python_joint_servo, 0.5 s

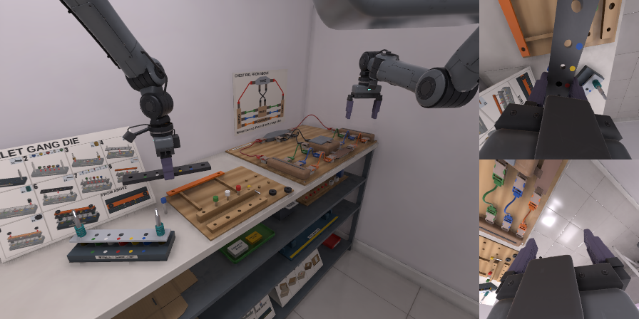R joints 30 -3 -4 74 -3 -104 9, 590 -188 256, 0 0 -100, 0 -100 0, 94. L joints 71 93 -121 109 -41 -14 35, 220 516 169, 0 0 -100, -90 -43 0, 44. Torso joints 784. Base. Camera -407 239 490, 91 8 -40, 8 -100 -2
right.servo_j([0.516, -0.058, -0.071, 1.294, -0.061, -1.813, 0.149])
right.gripper.move(0.094)
left.servo_j([1.232, 1.620, -2.114, 1.905, -0.713, -0.242, 0.616])
left.gripper.move(0.044)
torso.move(0.784)
base.move(0.000, 0.000, 0.000)

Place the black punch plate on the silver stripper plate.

right.servo_j([0.516, -0.058, -0.069, 1.291, -0.069, -1.810, 0.156])
left.servo_j([1.183, 1.847, -2.189, 1.885, -0.585, -0.160, 0.144])
left.gripper.move(0.034)
torso.move(0.786)
